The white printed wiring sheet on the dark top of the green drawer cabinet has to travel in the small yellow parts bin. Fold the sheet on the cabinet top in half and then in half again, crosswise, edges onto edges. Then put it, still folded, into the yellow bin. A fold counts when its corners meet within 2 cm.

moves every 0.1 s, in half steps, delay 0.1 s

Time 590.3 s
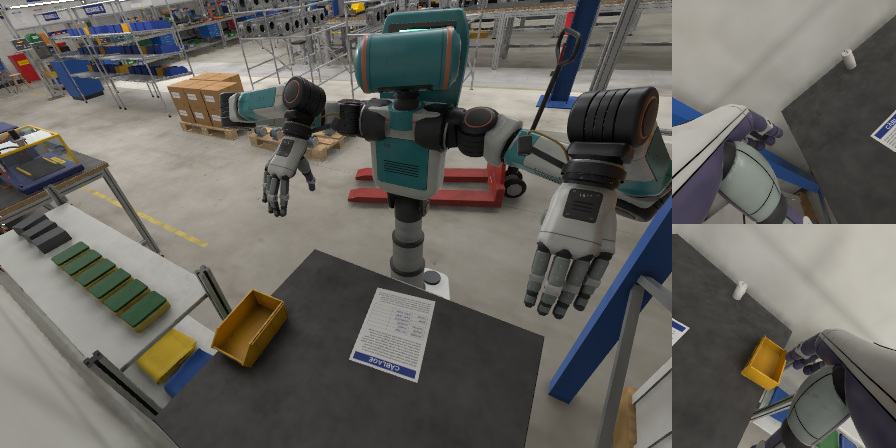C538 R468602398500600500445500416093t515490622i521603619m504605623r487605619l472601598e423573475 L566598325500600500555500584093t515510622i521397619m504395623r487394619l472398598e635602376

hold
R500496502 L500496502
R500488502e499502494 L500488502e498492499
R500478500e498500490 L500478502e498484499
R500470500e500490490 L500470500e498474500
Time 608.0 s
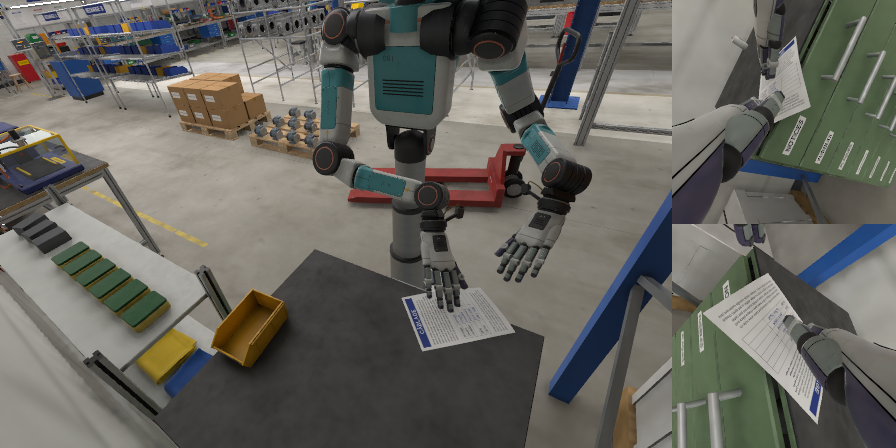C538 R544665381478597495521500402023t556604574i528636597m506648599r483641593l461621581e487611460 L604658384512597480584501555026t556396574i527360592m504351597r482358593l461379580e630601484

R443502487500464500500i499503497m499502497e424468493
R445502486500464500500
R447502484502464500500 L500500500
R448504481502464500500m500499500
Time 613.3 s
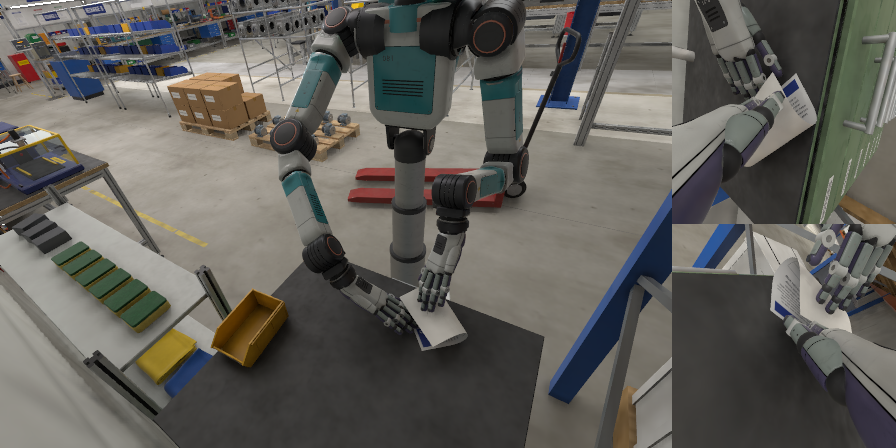C538 R505673360496597477596497472026t556604574i527640591m505650597r483641593l461621581e464588443 L556652370551584485579460547026t556396574i527360592m504351597r482358593l461379580e606621442

Ri501494506m500498502 L498504517
Ri501494507 L498504517
Ri501493507 L499502513
Ri501494507m501498503
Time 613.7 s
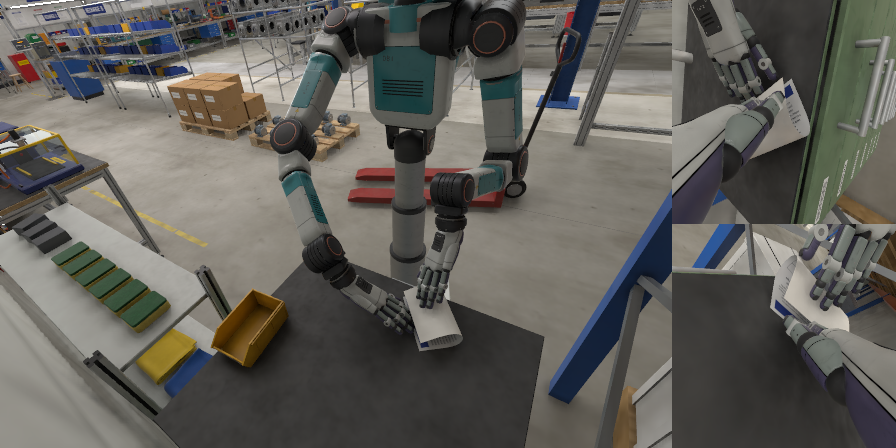C538 R505673361496597477596497472026t556604574i527640592m504649597r483641593l461621581e464588443 L556653373551584485579460547026t556396574i527360592m504351597r482358593l461379580e607621445

Rm501499502
Ri501494507
hold
hold
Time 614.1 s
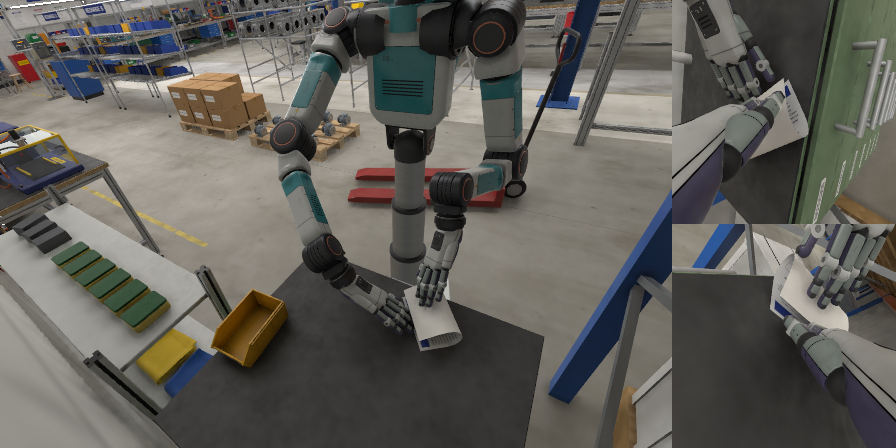C538 R505673361496597477596497472026t556604574i527640592m504650597r483641593l461621581e464588443 L556653374551584485579460547026t556396574i527360592m504351597r482358593l461379580e607621446

L501510498
L501522496
L501528498
L502530500
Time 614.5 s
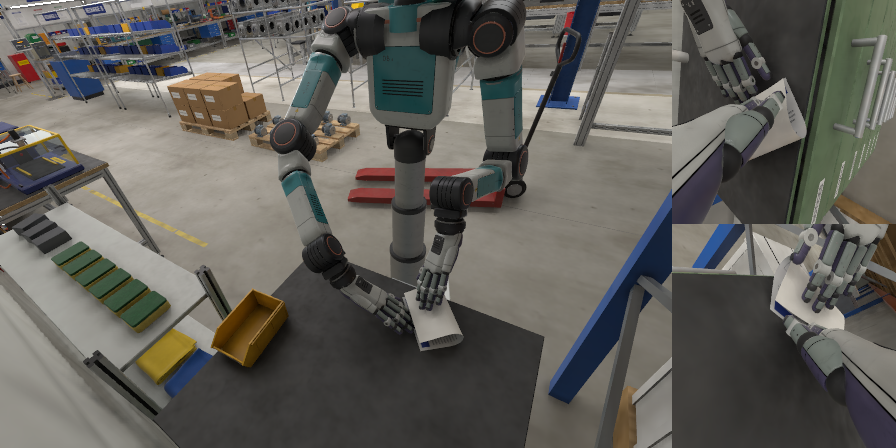C538 R505673361496597477596497472026t556604574i527640592m504650597r483641593l461621581e464588443 L556656374551584485579460547026t556396574i527360592m504351597r482358593l461379580e607620446

Rm501499501 L502526500
L502518500
R500502500 L502516501
R502492500 L507514504
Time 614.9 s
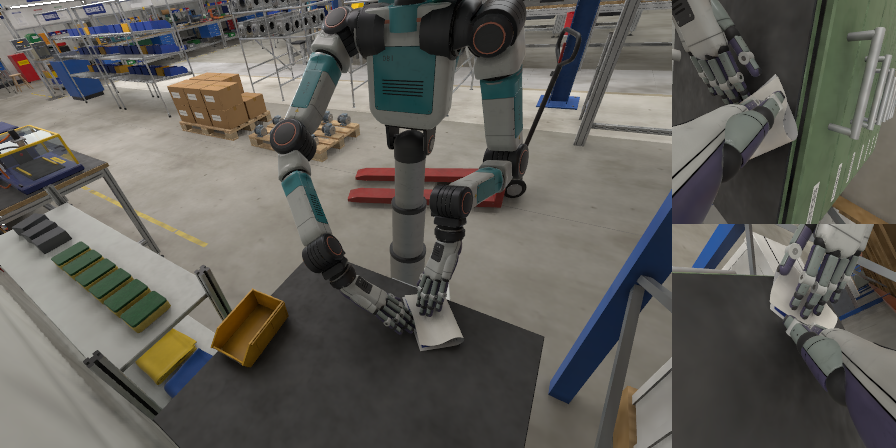C538 R505673361496597477596497472026t556604574i527640592m504649597r483641593l461621581e464588443 L556662374551584485579460547026t556396574i527360592m504351597r482358593l461379580e607620447

R491484498 L507510504i500500501
R474480496m499501499
R470474497i500501499 L502506501i501501502m502501502
R481468496i499505495e475474500 Li502502503
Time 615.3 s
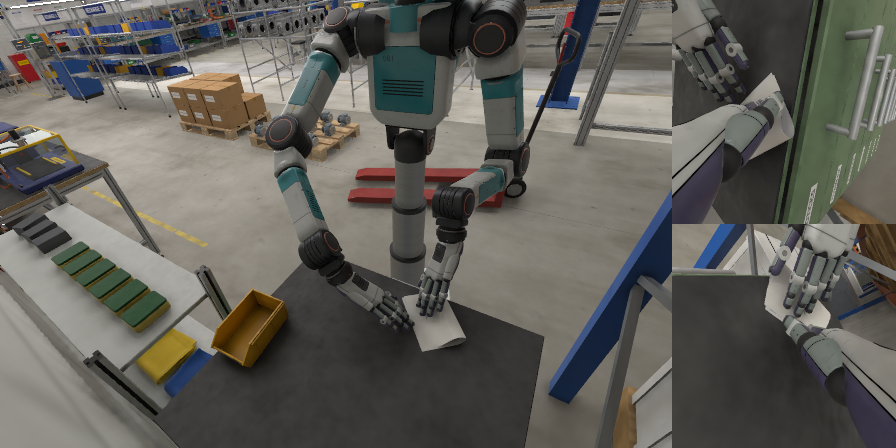C538 R501669360494597477596500472023t556604574i528634599m505649598r483641593l461621581e461586443 L557663374550585484579462548028t556396574i525358590m503350595r482358593l461379580e609620448

R489476498i499505494 Lm503501503
R498490499
R500498500 Li502503503
Ri500501499 Li503503503
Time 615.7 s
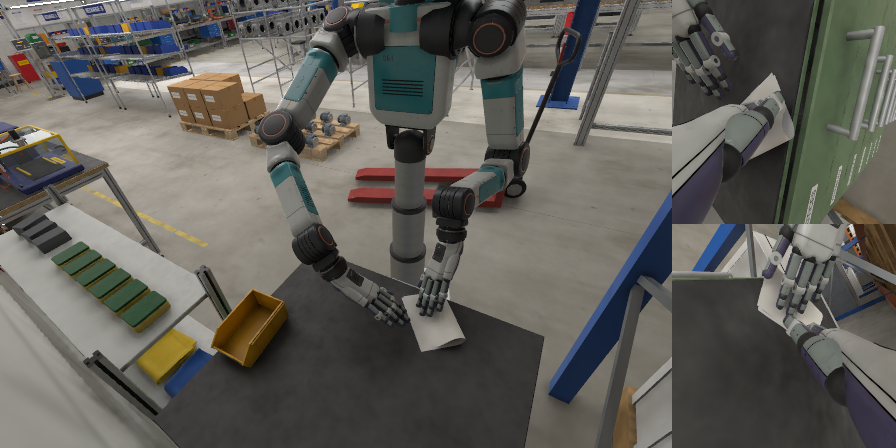C538 R499665360494597478596500472026t556604574i527639593m504650597r483641593l461621581e458582443 L557663374549585484580463548028t556396574i526358591m503349596r482358593l461379580e609620449

R500500500 Lm503501501
R522502505500504500500 Li503503503
R552506512500508500500 Li503503504
R550514511500508500500 Lm503501502
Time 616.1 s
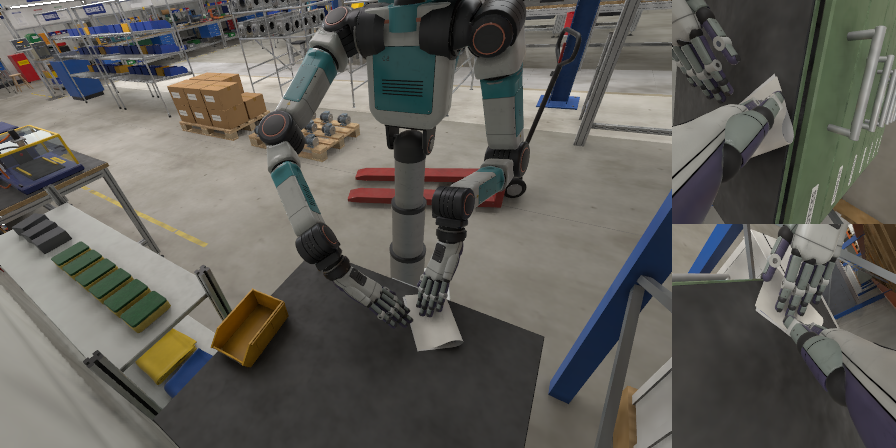C538 R503666361493597478595500470026t556604574i527640592m504650597r483641593l461621581e458582443 L556663374549585484580463548027t556396574i526359591m504350596r482358593l461379580e609620449

R524524507 Lm502501501
R504528501
R496524501 Li502504504
R496520501 L502506501
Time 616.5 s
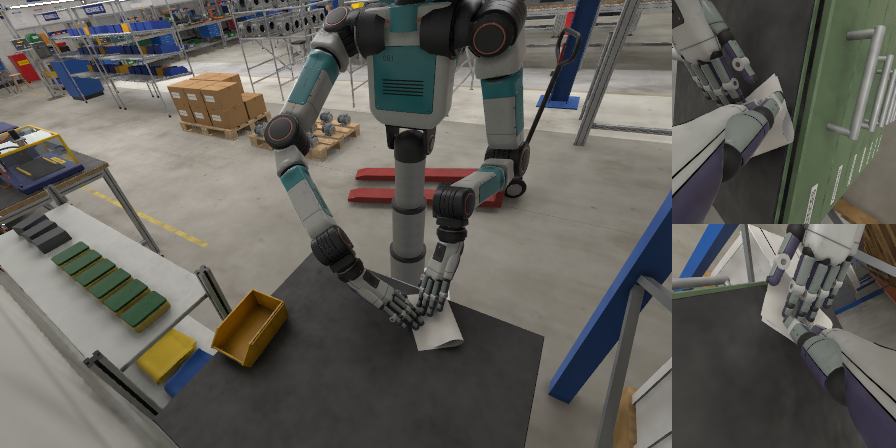C538 R508671362493597478595500467026t556604574i527640592m504650597r483641593l461621581e461584443 L557663374549586484580463548027t556396574i527359592m505350596r482358593l461379580e609620449

R496516501
R496512501 L502500500m502501500
L498488499m502501500
R500506500i501497503 L500468498i502503504
